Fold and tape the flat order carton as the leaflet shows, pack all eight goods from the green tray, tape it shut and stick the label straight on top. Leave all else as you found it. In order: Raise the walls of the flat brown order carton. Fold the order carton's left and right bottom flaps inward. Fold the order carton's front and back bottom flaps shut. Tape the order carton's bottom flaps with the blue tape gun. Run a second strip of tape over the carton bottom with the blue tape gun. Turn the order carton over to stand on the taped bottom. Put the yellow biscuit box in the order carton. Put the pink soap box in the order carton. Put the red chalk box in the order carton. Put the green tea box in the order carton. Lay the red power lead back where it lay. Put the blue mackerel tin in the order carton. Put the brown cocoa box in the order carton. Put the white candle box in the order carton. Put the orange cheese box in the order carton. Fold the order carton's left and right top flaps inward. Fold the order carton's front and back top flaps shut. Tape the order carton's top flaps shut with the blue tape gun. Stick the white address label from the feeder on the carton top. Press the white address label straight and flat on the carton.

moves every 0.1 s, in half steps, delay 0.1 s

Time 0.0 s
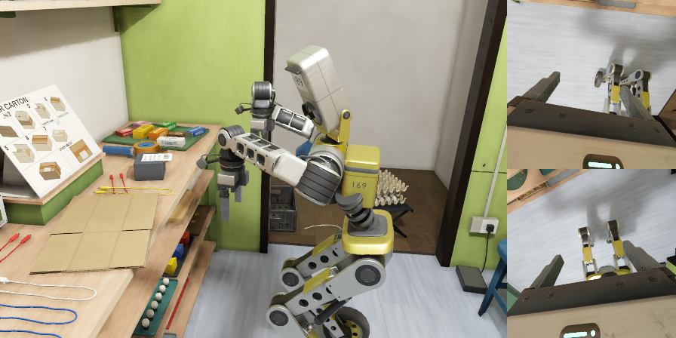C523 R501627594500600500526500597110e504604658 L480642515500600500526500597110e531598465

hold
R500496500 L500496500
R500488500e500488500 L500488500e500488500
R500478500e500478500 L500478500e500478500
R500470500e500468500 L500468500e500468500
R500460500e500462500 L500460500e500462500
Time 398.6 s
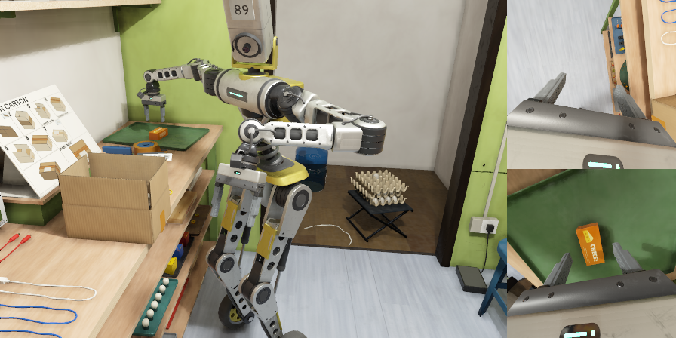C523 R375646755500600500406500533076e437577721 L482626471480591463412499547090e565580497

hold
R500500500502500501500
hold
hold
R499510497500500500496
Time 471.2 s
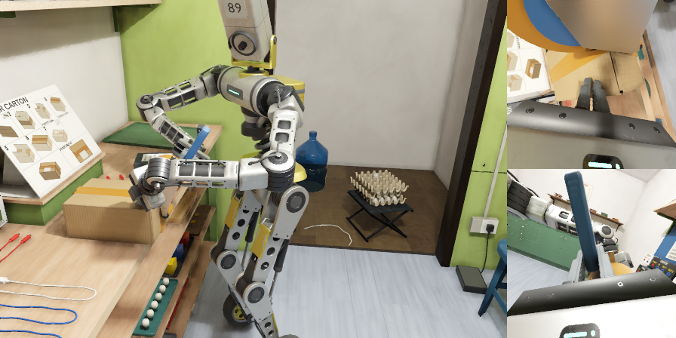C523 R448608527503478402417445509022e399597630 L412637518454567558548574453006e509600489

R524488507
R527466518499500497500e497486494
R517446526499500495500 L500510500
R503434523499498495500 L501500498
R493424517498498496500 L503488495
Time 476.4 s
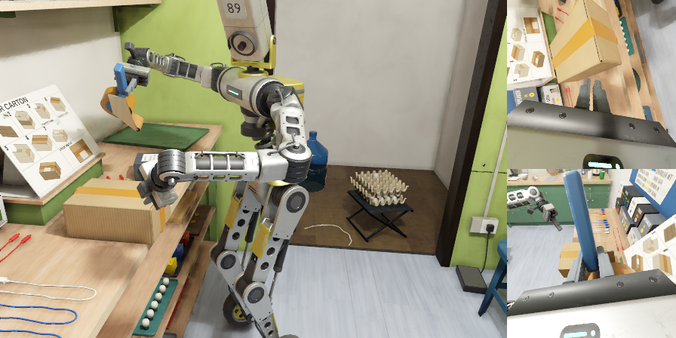C523 R386576589483545412402482510022e410573706 L424625497454567558549574453007e518593486

R452552604529550478500e533522535 Le500502500
R454550616526556476500
R458548626522560474500e548500541 Le502500501
R463540636519566472500
R471534635514566471500
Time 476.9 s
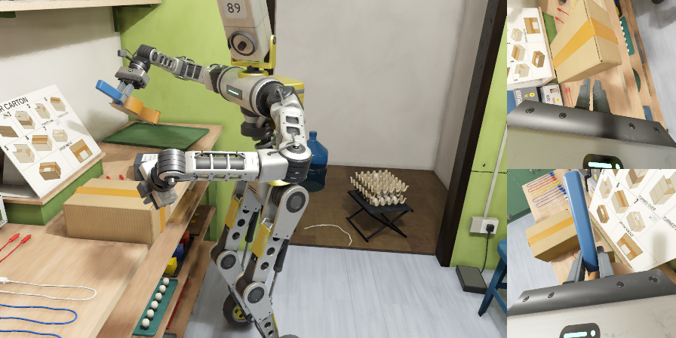C523 R374588617460568438414496550022e419575715 L424625497454567558549574453007e518593486

R481520625508560474500
R489512611504554477500e556464527 Le500502500
R495506596504548481500
R500502585503542483500e545464514
R502496577499536486500
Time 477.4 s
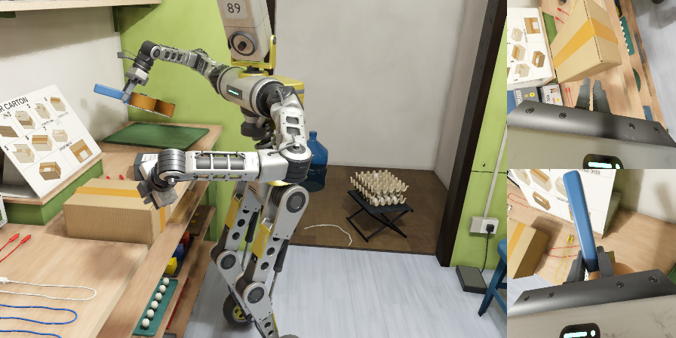C523 R369594649451581468454507588022e436567724 L424625497454567558549574453007e518593486

R504492569500532488500
R505492560499530490500
R506492550499524490500e524480502
R506492538500518493500
R504492525501514494500
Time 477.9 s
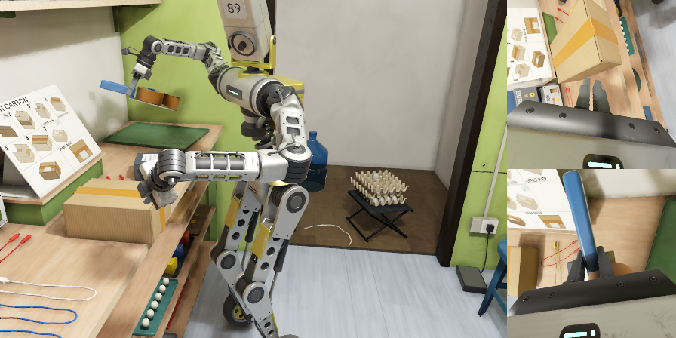C523 R370593668452586482485512598022e448559727 L424625497454567558549574453007e518593486

R502496513
R501498505
R502498501501500498500
hold
hold
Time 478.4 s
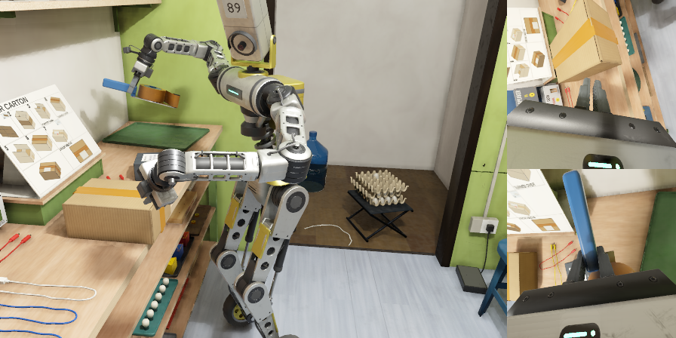C523 R370592671453587484490512599022e449559727 L424625497454568558549573453007e518593486

R499510506501504494500
R495522513503506490500
R487538523506508490500
R483552529508512486500
R481564533508516482500
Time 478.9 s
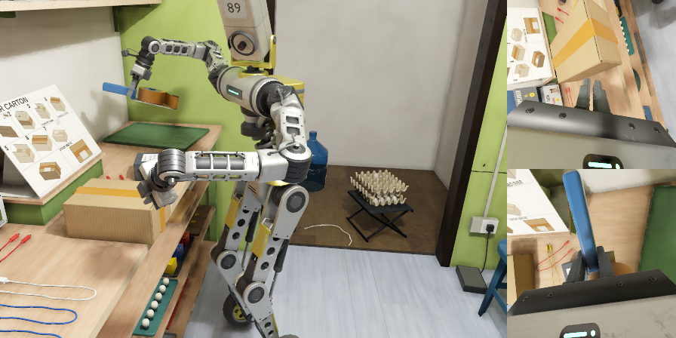C523 R368599675458590489495510599022e445559726 L424625497454567558549573453007e518593486

R480574535508516482500
R479584536508516482500
R480590535508514482500
R482594531506512485500
R483596525506510490500
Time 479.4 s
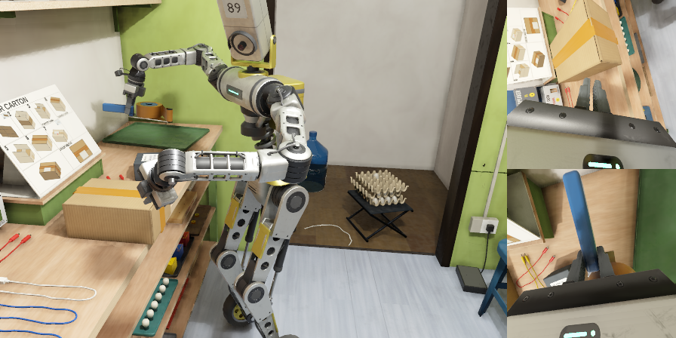C523 R362619683471596500510503599022e438563724 L424625497454568558549573453007e518593486

R485594519504506493500
R484592512
R486588508
R489584507
R493572505
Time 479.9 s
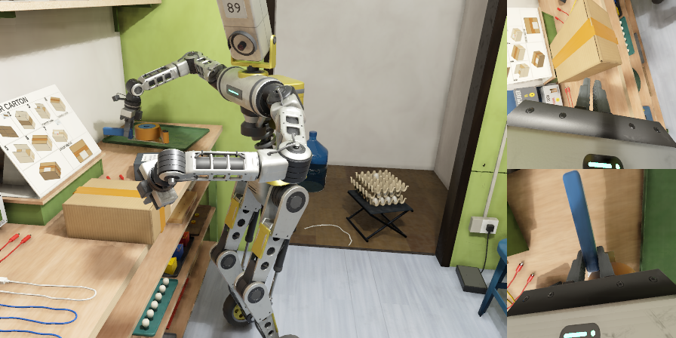C523 R357646688475597503514500599022e430570721 L424625497454568558549573453007e518593486

R495560501
R496542500
R498528499
R500512500
hold
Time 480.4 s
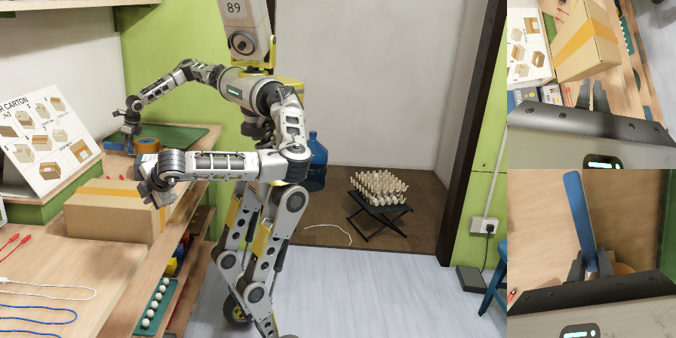C523 R355661689475597503514500599022e426577719 L424625497454568558549573453007e518593486

hold
R503498499
R503502499
R502506501
R500508500
R500508500
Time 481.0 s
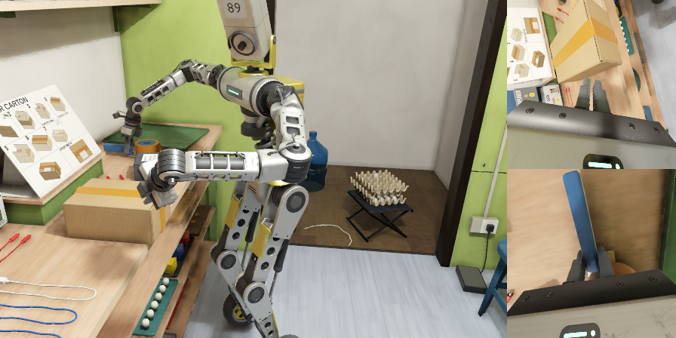C523 R356663689475597503514500599022e426578719 L424625497454568558549573453007e518593486

R502508501
R502506501
R500496500
hold
hold
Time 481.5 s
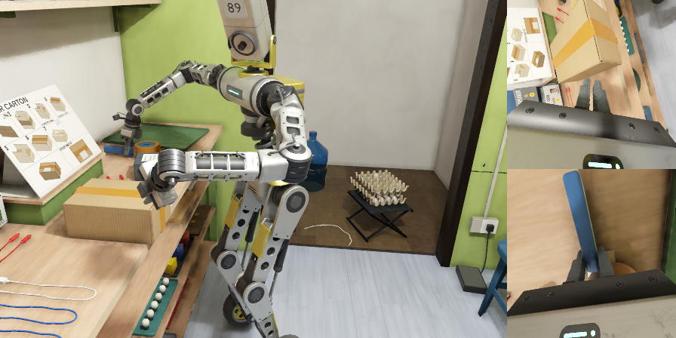C523 R356665689476597503514500599022e425579718 L424625497454567558549573453007e518593486

hold
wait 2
R503500499500500500524
hold
hold
R500500500
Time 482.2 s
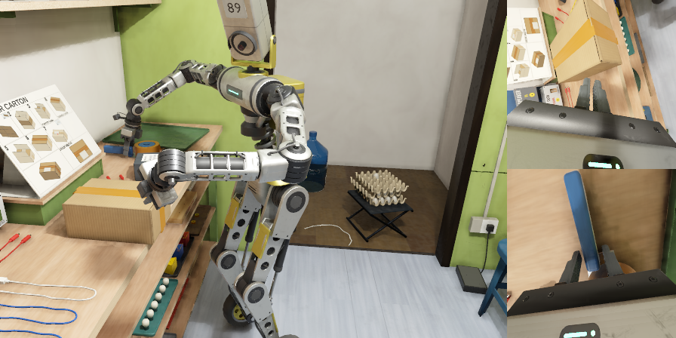C523 R356665689475597503514500599046e425578719 L424625497454567558549574453007e518593486

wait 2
R500498500
R504482500
R512462500
R515444497
R516432496
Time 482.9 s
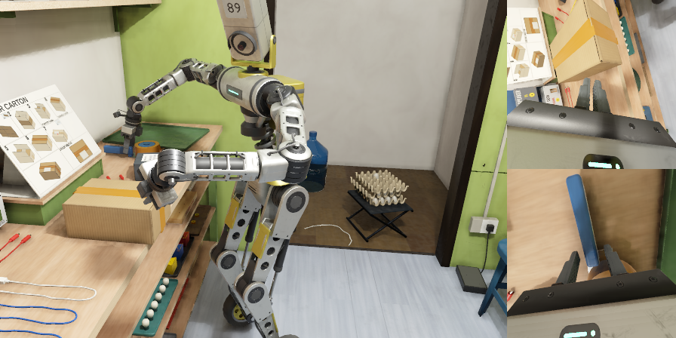C523 R357660689475597503514500599046e427576720 L424625497454567558549573453007e518593486

R518426492
R518422485
R514420476
R509422468
R506428462
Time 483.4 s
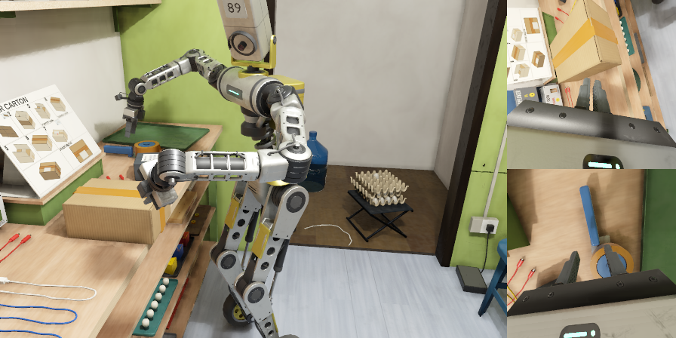C523 R362638684475597503514500599046e433566722 L424625497454567558549574453007e518593486

R502436460
R501448462
R502460469
R500478484
hold
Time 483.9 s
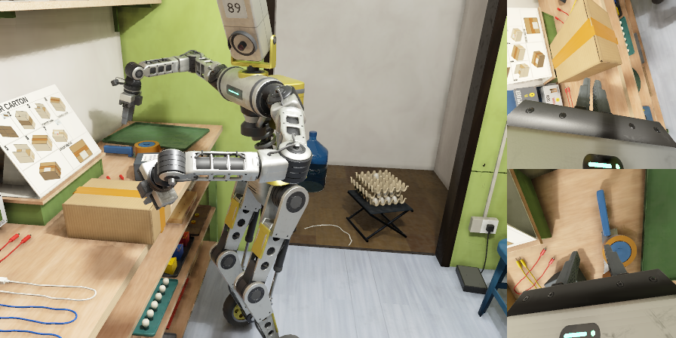C523 R362624675475597503514500599046e430569721 L424625497454567558549573453007e518593486

hold
hold
hold
R498500499
R498502499
hold
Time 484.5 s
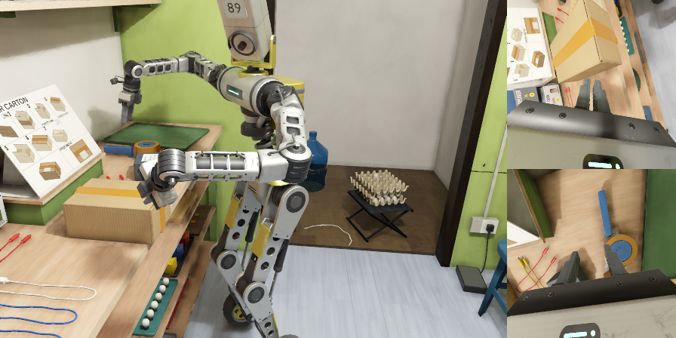C523 R362623675475597503514500599046e429570721 L424625497454567558549573453007e518593486

hold
hold
B499500496
B495500485
B489500469
R501498503500502500500 L501498503 B484501454
